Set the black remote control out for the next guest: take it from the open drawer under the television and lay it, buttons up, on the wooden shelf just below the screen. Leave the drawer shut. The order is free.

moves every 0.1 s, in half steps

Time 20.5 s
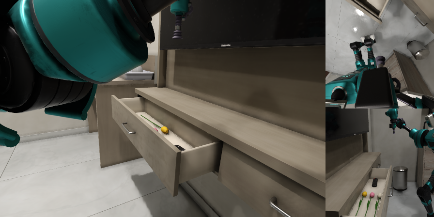C517 R511492357500600500596500473040e532469294

hold
R501508508500508500500
R501520518502518500500
R502534533504532499500
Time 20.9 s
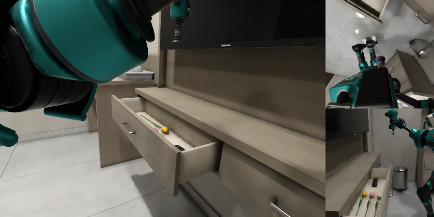C517 R512495360500600501593500463040e532469295

R502548545506544499500
R502560557508552499500
R503566563511560498500
R505568568511564498500
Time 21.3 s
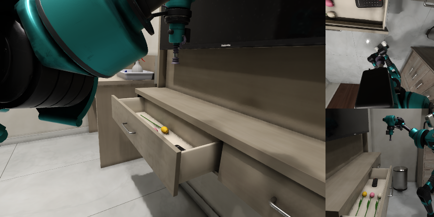C517 R512509373503600506570502428040e531467302

R505570568510564500500
R505570568512564500500
R505570568513566498500
R503570567511566498500
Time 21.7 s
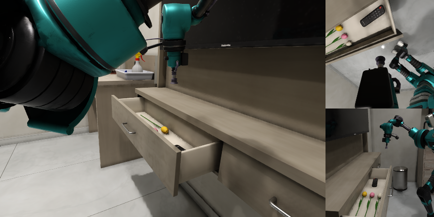C517 R513524388509599510527508404040e527464315

R504570570511564498500e483506576
R504570570513564498500e495530576
R505572568513564498500e499546575
R507580566510562500500e502562573
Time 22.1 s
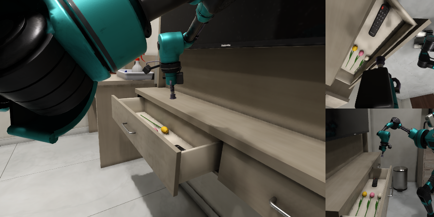C517 R514540403515598511479514403040e525469333

R509590564510556500500e502576571
R513600555508546499500e502582561
R515606543506534499500e502586549
R517604529506520499500e499578538
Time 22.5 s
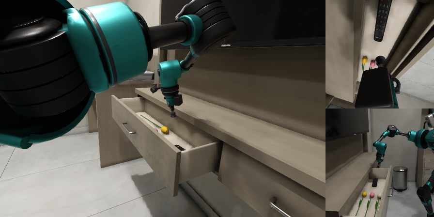C517 R517563414519598510450518415040e525487347

R517594519504510499500e497560530
R514572513
R511552508
R508532503
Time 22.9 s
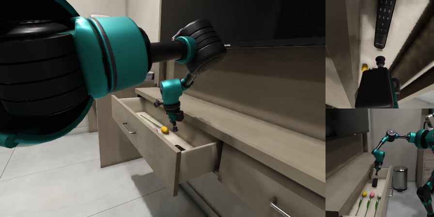C517 R520576416520597510448519417040e524497352

R504516501
R502506500
R500502500
hold
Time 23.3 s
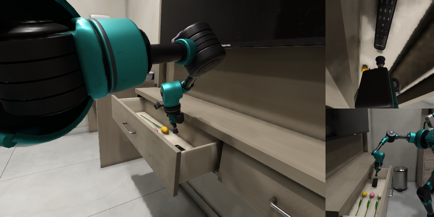C517 R521579417520597511448520417040e524499352

hold
R502504500
R506522501
R510544502
R516562503
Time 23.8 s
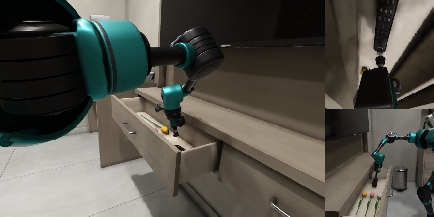C517 R522584417520597511448520417040e523502353

R518570503500500500460
R514560500
R506540501
R502526500
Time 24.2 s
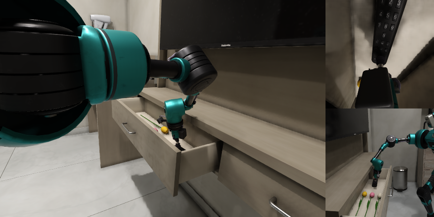C517 R525596417520597511448519417000e521511356

R500518500
R500508500
hold
hold
